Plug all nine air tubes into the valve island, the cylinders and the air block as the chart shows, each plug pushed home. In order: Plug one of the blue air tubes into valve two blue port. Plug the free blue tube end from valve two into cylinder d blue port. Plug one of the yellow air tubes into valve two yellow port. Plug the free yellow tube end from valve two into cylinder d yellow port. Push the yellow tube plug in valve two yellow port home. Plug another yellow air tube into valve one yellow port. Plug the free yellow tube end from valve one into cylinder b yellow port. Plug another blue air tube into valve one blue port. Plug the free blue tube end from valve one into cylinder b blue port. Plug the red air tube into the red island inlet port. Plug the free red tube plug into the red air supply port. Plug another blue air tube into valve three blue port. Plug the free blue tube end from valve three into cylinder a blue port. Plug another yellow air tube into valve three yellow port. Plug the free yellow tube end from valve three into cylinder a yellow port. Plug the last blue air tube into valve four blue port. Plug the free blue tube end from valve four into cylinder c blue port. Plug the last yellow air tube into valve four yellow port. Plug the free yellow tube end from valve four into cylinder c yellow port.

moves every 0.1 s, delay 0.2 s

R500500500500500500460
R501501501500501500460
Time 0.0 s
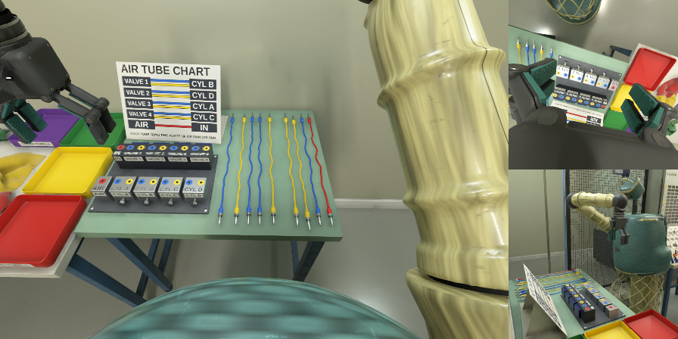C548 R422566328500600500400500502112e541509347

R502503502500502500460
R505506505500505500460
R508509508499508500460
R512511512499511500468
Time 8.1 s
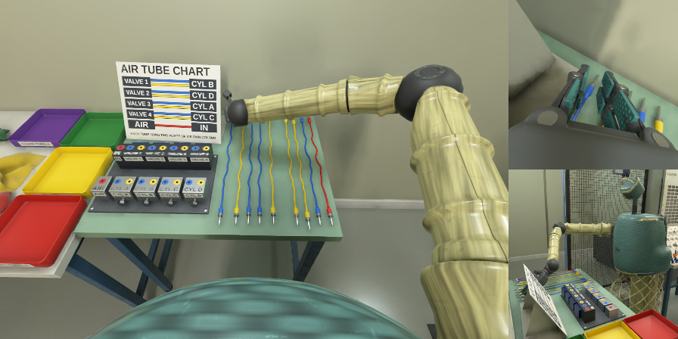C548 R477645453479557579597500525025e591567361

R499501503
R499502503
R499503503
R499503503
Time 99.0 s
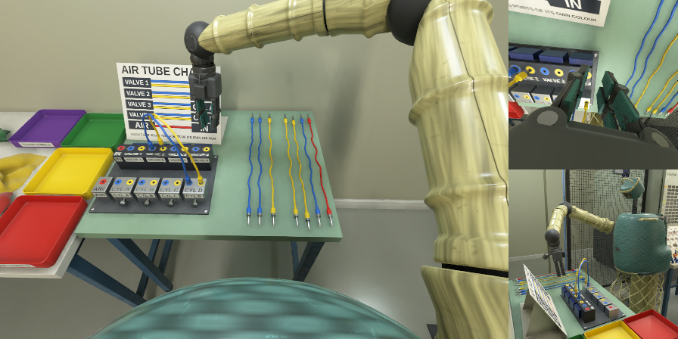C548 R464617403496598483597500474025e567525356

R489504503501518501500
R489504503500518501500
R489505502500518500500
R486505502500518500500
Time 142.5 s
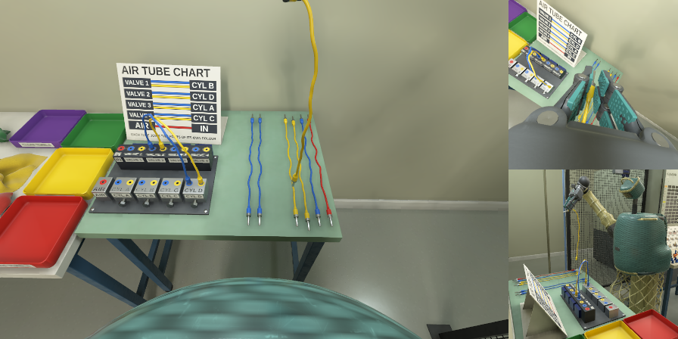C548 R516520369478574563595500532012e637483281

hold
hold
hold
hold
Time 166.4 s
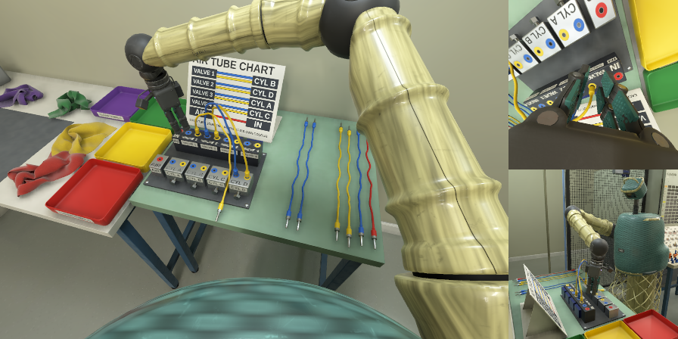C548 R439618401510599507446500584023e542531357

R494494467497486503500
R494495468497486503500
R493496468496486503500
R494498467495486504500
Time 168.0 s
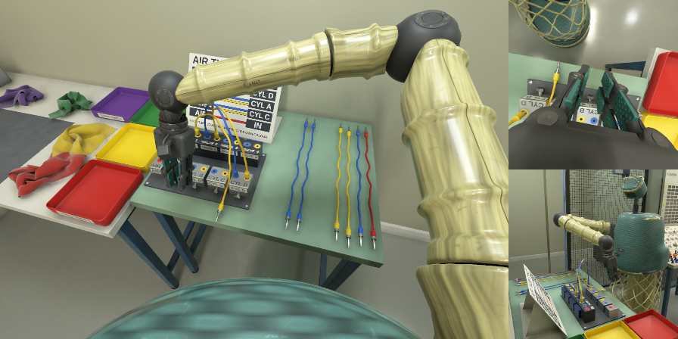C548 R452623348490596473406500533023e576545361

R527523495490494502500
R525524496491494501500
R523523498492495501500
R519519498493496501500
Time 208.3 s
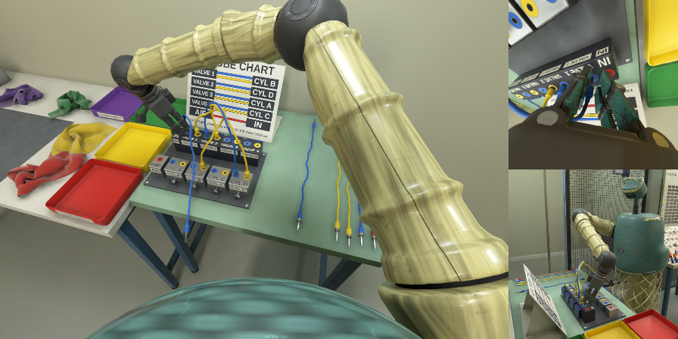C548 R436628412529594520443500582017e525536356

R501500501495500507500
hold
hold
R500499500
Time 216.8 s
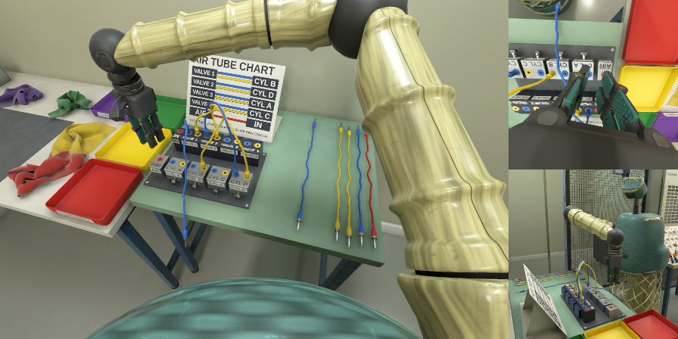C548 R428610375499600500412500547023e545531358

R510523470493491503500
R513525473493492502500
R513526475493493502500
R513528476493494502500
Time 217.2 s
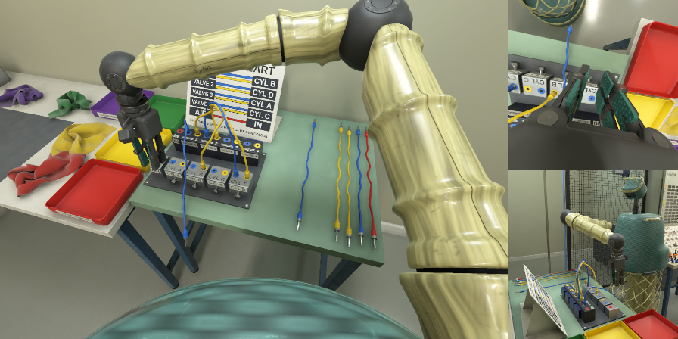C548 R431618361496599490406499533023e551538360

R514529477494494502500
R515529477494495501500
R515529476494495501500
R513528477494494501500
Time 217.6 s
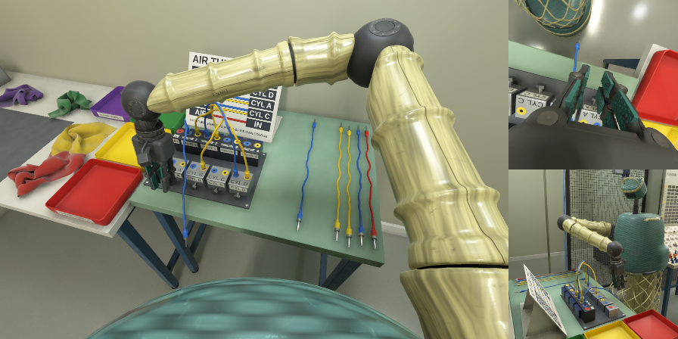C548 R438630350494598480403499524023e558548363

R512527478494494501500
R512523480494494501500
R511520482495495501500
R508513487496497500500
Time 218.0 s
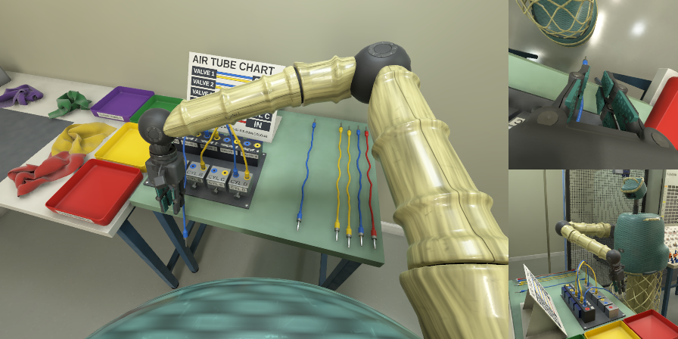C548 R443643340495596471401500516023e562558364

R504507492498498500500
R501503496
R500501499499499500500
hold
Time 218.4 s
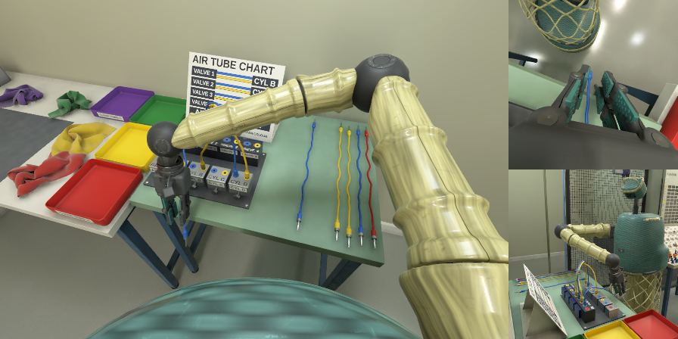C548 R446648336496594467401500511023e565564365

R500500500500500500500
R500500499
R500501497
R499502495501499500500
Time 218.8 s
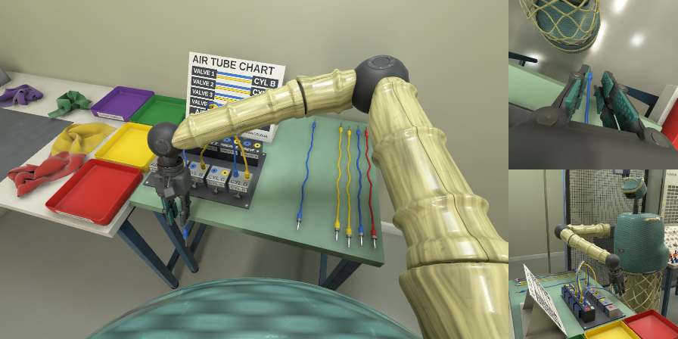C548 R446648336496594466401500511023e565564365

R498506491502498500500
R498509487503497499500
R499513483504496499500
R499515483504496500500
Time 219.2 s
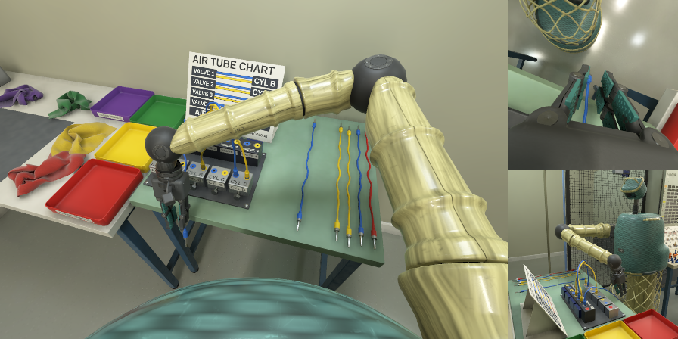C548 R446650333497595468400499509023e564564365

R500518487503497500500
R501520494
R501520499
R500517502
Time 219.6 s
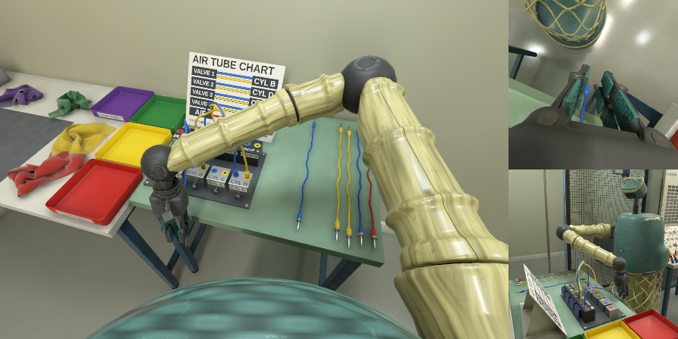C548 R446657327499596473400500504023e559565365

R500512502
R500508501
hold
hold
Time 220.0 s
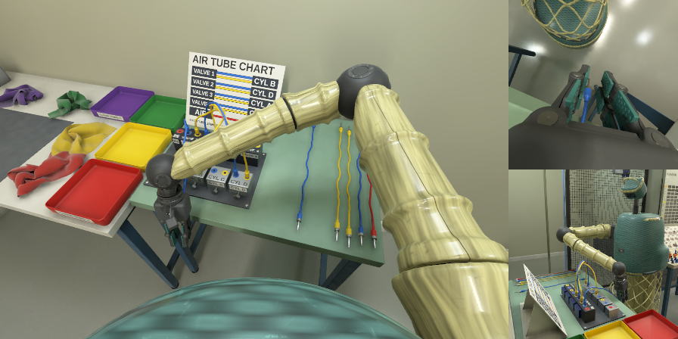C548 R446664327499596473400500504023e558569366

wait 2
R500500500
R500502501502500500500
R501503501504500500500
R501504501505500499500
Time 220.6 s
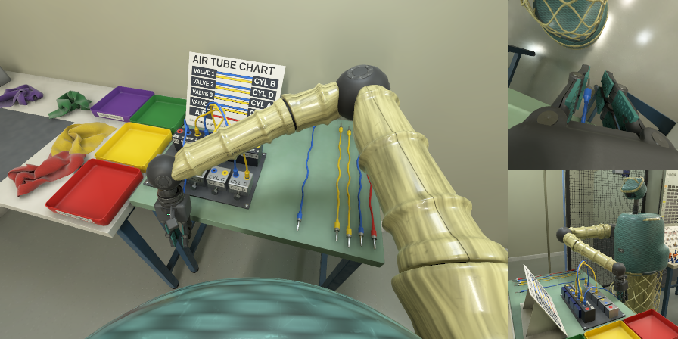C548 R446664327499596473400500504023e558569366

R501505502506501499500
R500505502505501500500
R500504503503500500500
R500503503502500500500
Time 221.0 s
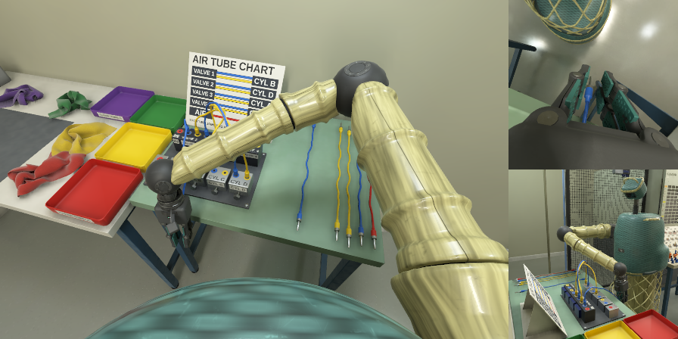C548 R446666328499598480400500504023e556567366

R500502503
R500502503
hold
R500501501
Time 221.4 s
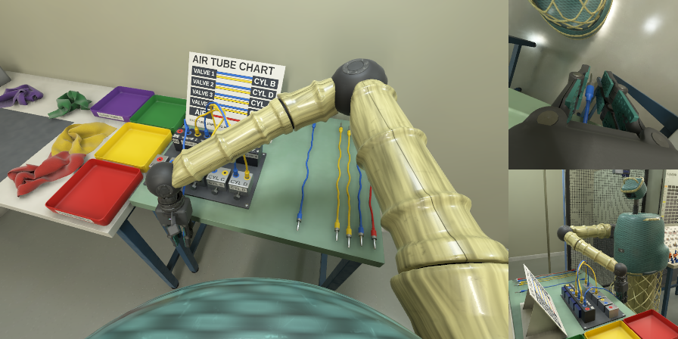C548 R446668329499599483400500505023e555566365

hold
hold
hold
R500500500500500500477
hold
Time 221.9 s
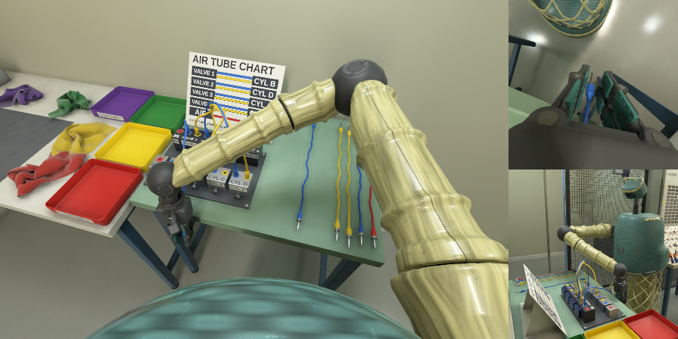C548 R446668330499599483400500505023e555566365

hold
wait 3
R500496499
R500491498
R500483498
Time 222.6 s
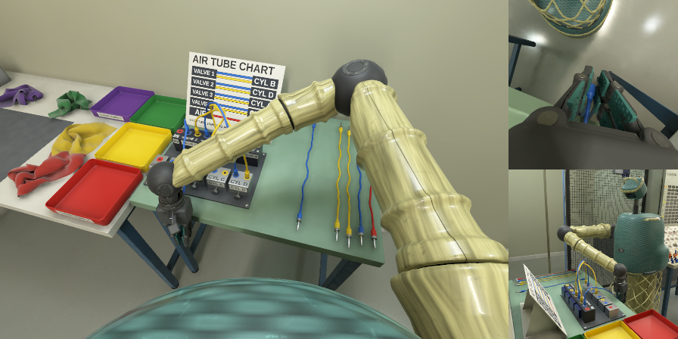C548 R446668330499599483400500505013e555566365

R500475498
R498468499501501500500
R498464500503503499500
R498462499506505499500
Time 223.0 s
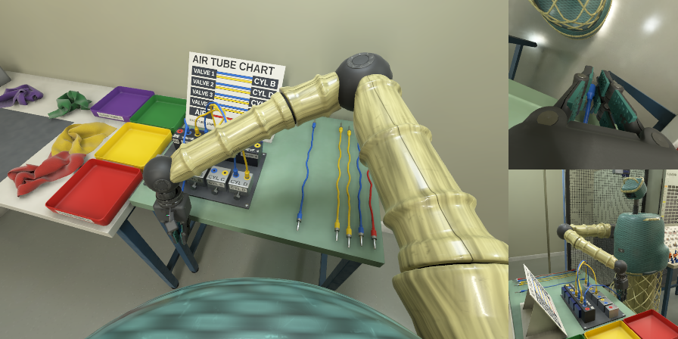C548 R446661329499599483400500505013e556562365

R497462498509507499500
R496464501511508498500
R496467506511509498500
R498470511510510498500
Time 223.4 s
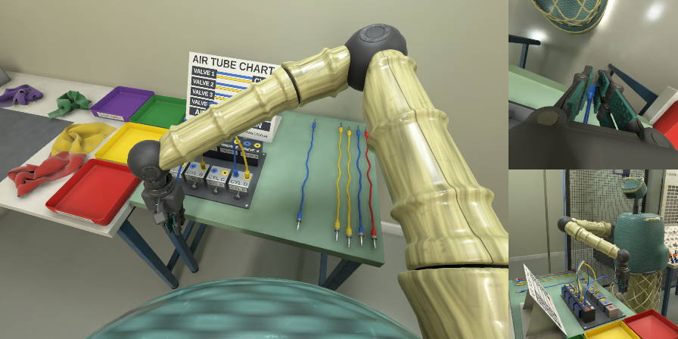C548 R445645329499600492401500512013e556547363

R500472515510510497500
R500475519510510497500
R498479522510510497500
R499485527509511496500
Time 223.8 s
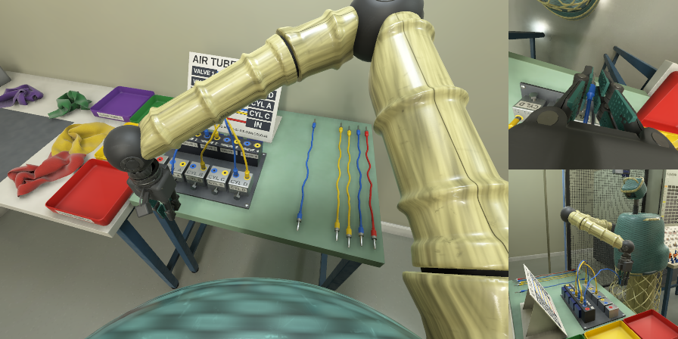C548 R445631333502600508404500527013e552531358

R500491531508511496500
R500494533507511497500
R500494535506510497500
R501496535505509497500
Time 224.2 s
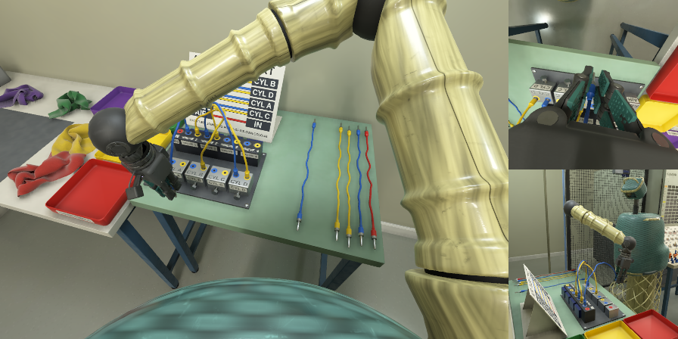C548 R444624345510598520409501542013e548522355

R502498535505508498500
R505500534505506498500
R507502533505503497500
R507506528504501497500
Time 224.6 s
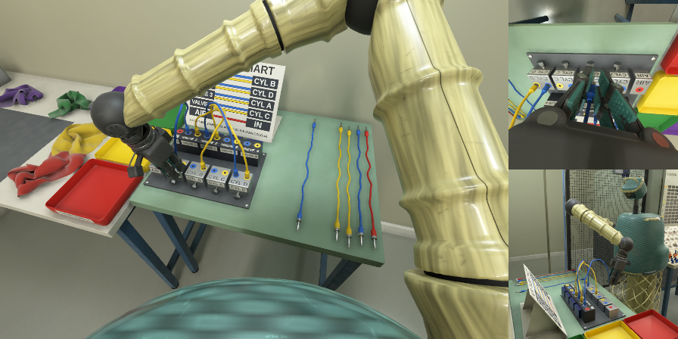C548 R445623360517595525416501555013e545520353

R505510522503500498500
R503510514
R501508506
R500504501
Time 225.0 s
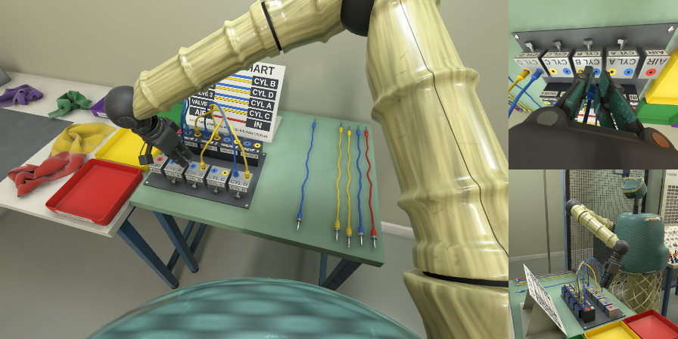C548 R448625373521593530418501557013e545521354

hold
hold
R500500500
hold
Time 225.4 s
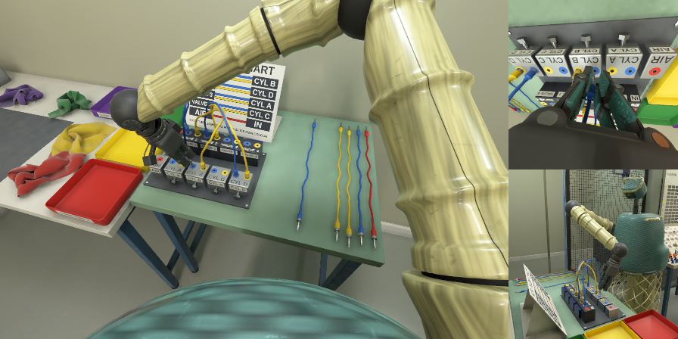C548 R448628374521593530418500557013e544522354

R499501500501500499500
R498502500503500498500
R498504499504500498500
R499504499505500497500
R500504499505500497500
R499503500503500498500
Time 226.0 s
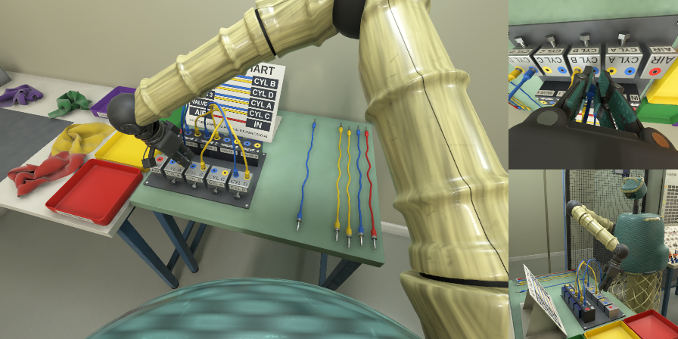C548 R447629374523591533418500557013e542522354

R499502500502500499500
hold
R500501499
R500502499
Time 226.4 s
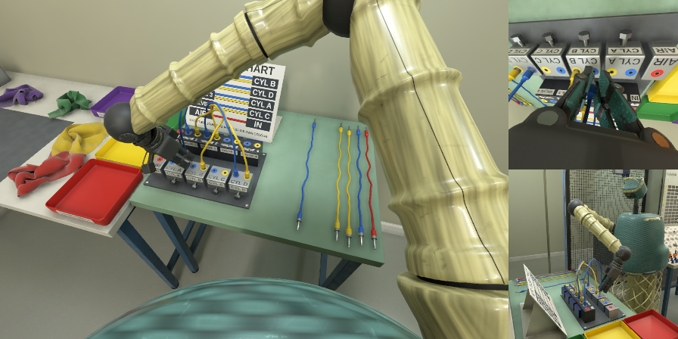C548 R447630374526589538418500557013e538521353

R500503500
R500504501
R500504500
R500504500
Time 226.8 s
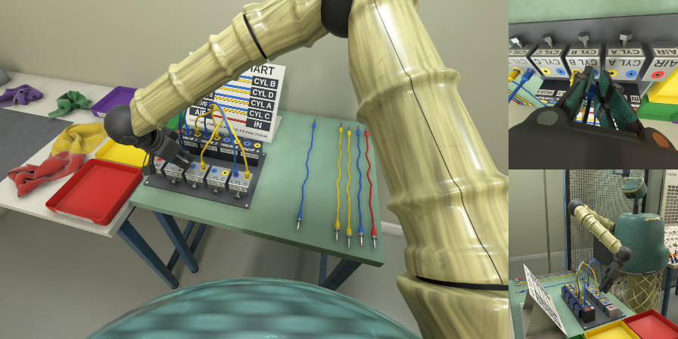C548 R447631374526588539418499557013e537521353

R500505499499500500500
R500505499
R500503499
hold
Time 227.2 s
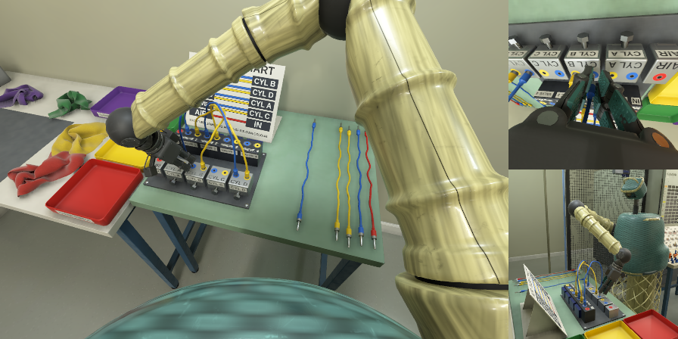C548 R447633374526588538418500557013e537522353

hold
R499501500497500502515
R499501500495500503504
R500500501492500505500
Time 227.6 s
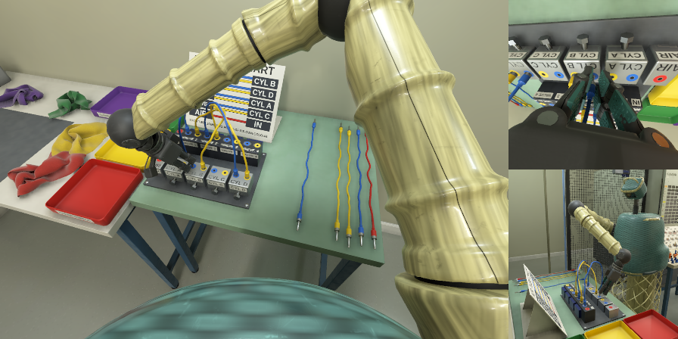C548 R447633374526588538418500557013e536523353

R501498501489500507500
R502497501489500508500
R502499501489500508500
R500500501491500506500
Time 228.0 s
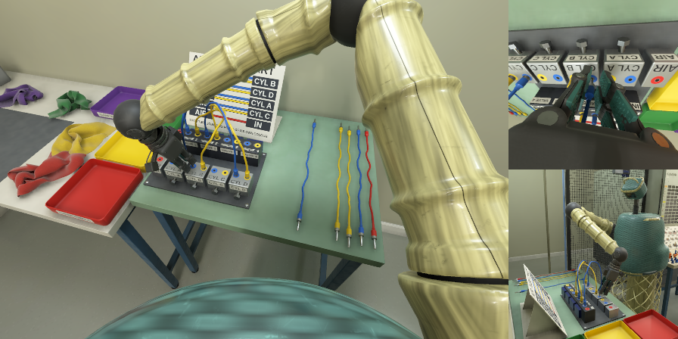C548 R447633374520594528418500557017e544526356

R500500501493500505500
hold
hold
hold
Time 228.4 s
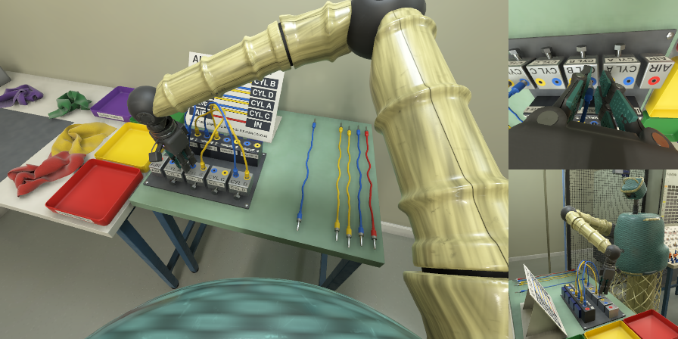C548 R447633375511598515418500557017e553532359

hold
hold
hold
hold
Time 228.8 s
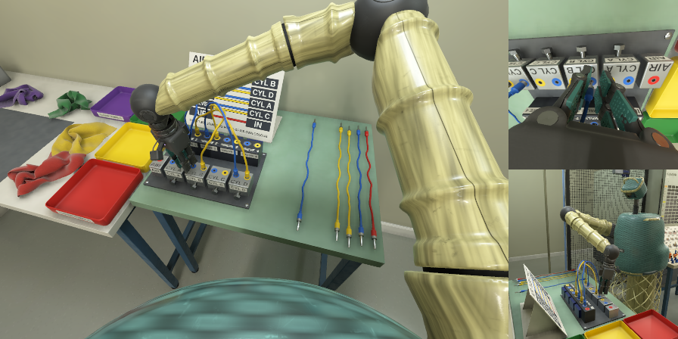C548 R448633375510598514418500557017e554533359

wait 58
R500500500500500500483
hold
hold
hold
